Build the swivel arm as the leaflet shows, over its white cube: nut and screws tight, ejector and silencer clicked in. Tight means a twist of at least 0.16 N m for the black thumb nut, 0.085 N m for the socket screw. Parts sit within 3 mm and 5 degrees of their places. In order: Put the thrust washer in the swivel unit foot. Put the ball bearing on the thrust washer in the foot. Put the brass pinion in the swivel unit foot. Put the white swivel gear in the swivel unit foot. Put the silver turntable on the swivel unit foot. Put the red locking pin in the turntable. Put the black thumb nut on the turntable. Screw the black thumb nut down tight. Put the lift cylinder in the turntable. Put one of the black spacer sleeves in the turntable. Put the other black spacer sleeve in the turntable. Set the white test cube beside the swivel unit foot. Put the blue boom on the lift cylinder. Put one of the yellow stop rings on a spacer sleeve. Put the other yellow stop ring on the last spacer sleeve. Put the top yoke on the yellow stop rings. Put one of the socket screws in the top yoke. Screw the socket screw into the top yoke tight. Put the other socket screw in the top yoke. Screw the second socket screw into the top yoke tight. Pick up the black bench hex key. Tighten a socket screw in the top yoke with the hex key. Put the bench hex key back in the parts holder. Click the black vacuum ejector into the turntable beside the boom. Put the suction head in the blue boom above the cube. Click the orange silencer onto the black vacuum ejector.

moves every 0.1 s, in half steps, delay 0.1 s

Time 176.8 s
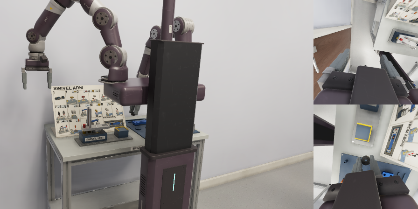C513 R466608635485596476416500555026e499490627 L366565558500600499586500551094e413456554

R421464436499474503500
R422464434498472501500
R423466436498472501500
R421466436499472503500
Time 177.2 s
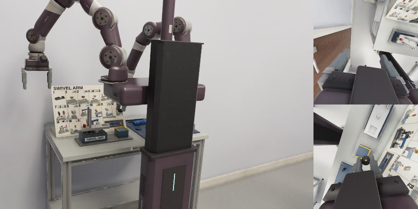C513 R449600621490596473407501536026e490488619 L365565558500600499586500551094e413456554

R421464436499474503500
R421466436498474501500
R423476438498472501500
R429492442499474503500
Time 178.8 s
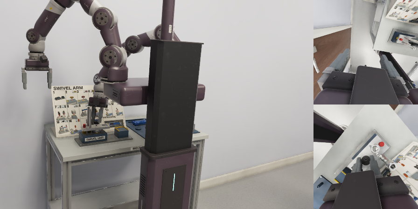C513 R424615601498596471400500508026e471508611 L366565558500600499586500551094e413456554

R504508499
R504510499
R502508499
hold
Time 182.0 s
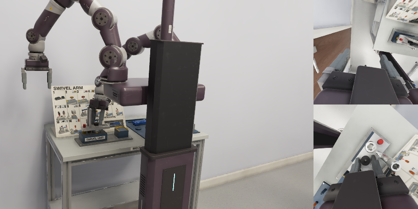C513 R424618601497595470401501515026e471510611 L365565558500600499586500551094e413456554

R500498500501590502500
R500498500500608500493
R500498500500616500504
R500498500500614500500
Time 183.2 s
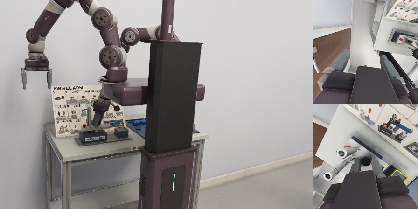C513 R424618601470595502507500600034e471500601 L366565558500600499586500551094e413456554

R504498501499386498500
R502498499500384500500
R502498499498384501500
R502500499498388501500e479526524
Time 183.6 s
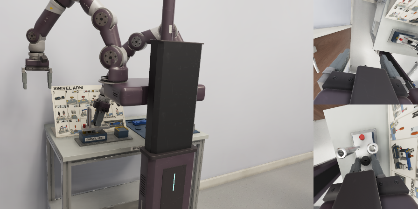C513 R424618601480596479428500570034e475507609 L366565558500600499586500551094e413456554

R503500501498402501500
R502498499498428501486
R504498499500488500500
R500498500501550502500
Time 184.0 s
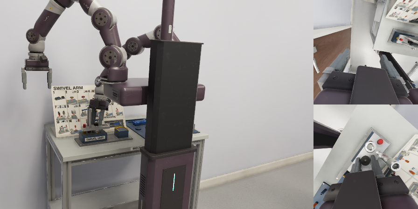C513 R424618601496595470401501516027e471510611 L365565558500600499586500551094e413456554

R500498500501590502500
R500498500500610500492
R500498500500614500500
R500498500500614500500
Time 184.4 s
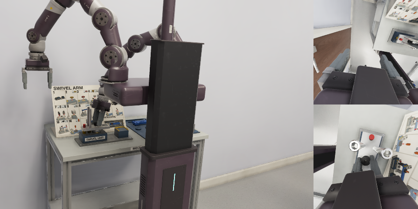C513 R424618601477595480434500575027e475504607 L366565558500600499586500551094e413456554

R500498500500612500500
R500498500500612500500
R500496500498598501500
R502498499498574501514
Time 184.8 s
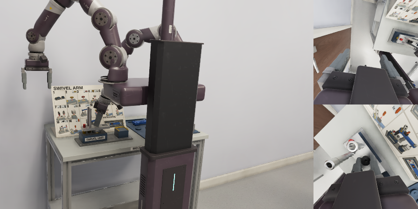C513 R424618601470595501503499600027e470500600 L365565558500600499586500551094e413456554

R500498500498514501507
R502498499498450501500
R502496499498410501500
R504498499499392498500e543526540 Le497500499
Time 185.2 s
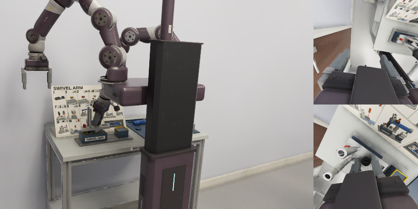C513 R424618601471596505516500599034e468499599 L365565558500600499586500551094e413455554

R504500499500384500500
R502500499500384500500
R502498499500386500500e491526529
R502498499498388501500
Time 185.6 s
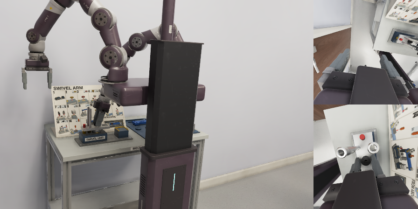C513 R424618601477596482437500578034e476505607 L366565558500600499586500551094e413456554

R502498499498402501500
R503498501498426501486
R503498501498486501500
R500498500501550502500
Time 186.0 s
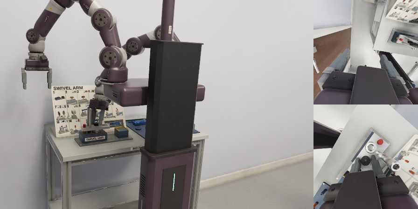C513 R424618601496595470401501515027e472510611 L365565558500600499586500551094e413456554

R500498500501592502500
R500498500500610500493
R500498500499614498504
R500498500499614498500
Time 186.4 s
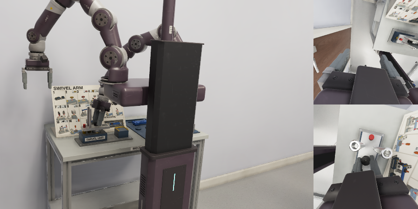C513 R424618601479595478426500567027e475506608 L366564558500600499586500551094e413456554

R500498500500614500500
R499498498498612501500
R499498498496598501500
R500498500496578501500
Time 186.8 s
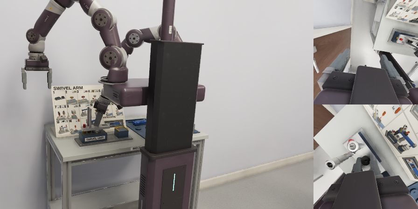C513 R424618601470595502503499600026e470499600 L365565558500600499586500551094e413456554

R502498499498546501500
hold
R502498499499502503500
hold
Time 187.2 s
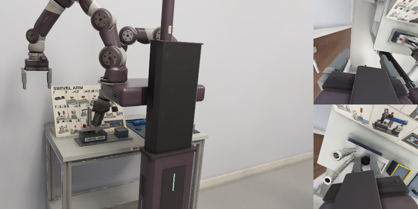C513 R424618601473595512540499592026e464498596 L366565558500600499586500551094e413456554

hold
R500498500498466501514
R500498500497432499508
R502498499499408498500
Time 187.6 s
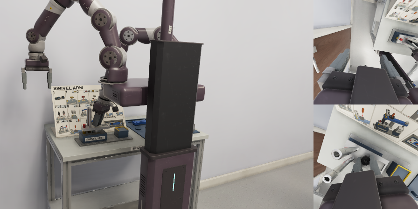C513 R424618601471595507524500597039e468498599 L366565558500600499586500551094e413456554

R504498499499392498500e548526541 Le497500499
R504498501500386500500
R502498499498384501500
R502498499500386500500
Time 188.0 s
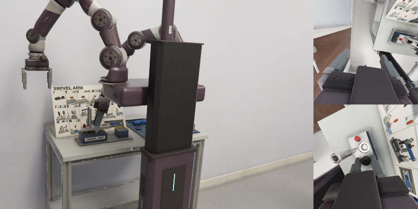C513 R424618601476596484446500584034e476505607 L366565558500600499586500551094e413456554

R503500501500388500500
R503500501498402501500
R502498499498428501486
R502498499498488501500
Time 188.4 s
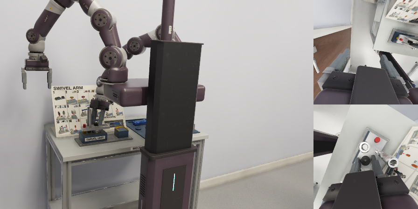C513 R424618601494595471402501521034e472511610 L365565558500600499586500551094e413456554

R502498499499550503500
R500498500501592502500
R500498500500610500500
R500498500500614500493
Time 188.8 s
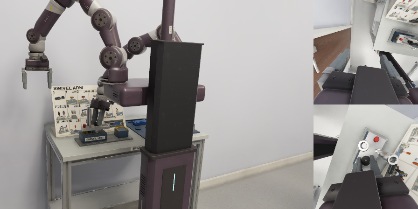C513 R424618601482595475419500558026e476507608 L366565558500600499586500551094e413456554

R502498499500616500504
R502498499500614500500
R502498499499610498500
R502498499498598501500
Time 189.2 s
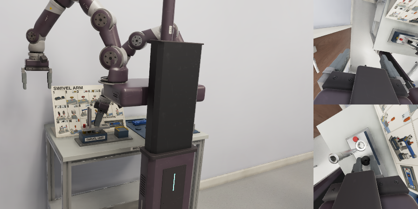C513 R424618601470595495482500598026e474502603 L365565558500600499586500551094e413456554

R502498499498574501515
R502498499498514501508
R504498499500452500500
R502498499499410498500
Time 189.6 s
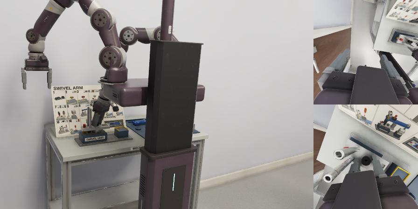C513 R424618601471595507524500597034e468498599 L365565558500600499586500551094e413456554

R502498499499392498500
R503498501500384500500e535530539 Le497500499
R504498499498384501500
R501500497498386501500
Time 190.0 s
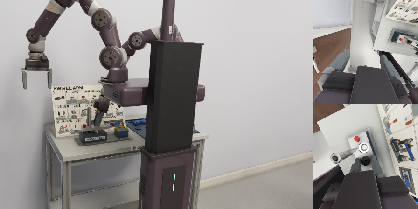C513 R424618601474596487455500589034e475503605 L366564558500600499586500551094e413456554

R503500501500388500500
R503498501498402501500
R504498501498426501486
R504498499498486501500
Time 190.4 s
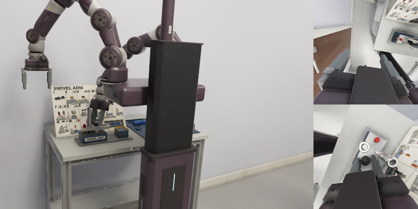C513 R424618601494595470402501521030e472511611 L365565558500600499586500551094e413456554

R502498499500550500500
R500498500501592502500
R502498499500608500492
R502498499500614500500
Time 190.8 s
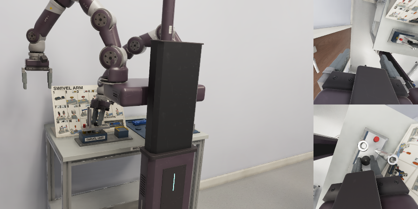C513 R424618601485595473413500550027e475508610 L366565558500600499586500551094e413456554

R502498499499614498500
R502498499499614498500
R501498497500612500500
R501498497498600501500
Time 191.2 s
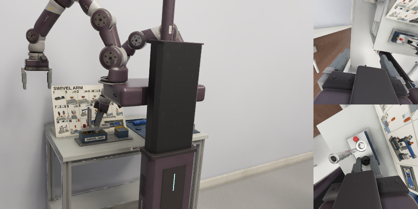C513 R424618601470595498492499600027e470499600 L365565558500600499586500551094e413456554

R501498497498574501515
R501498497498512501507
R501498497498450501500
R502498499498410501500
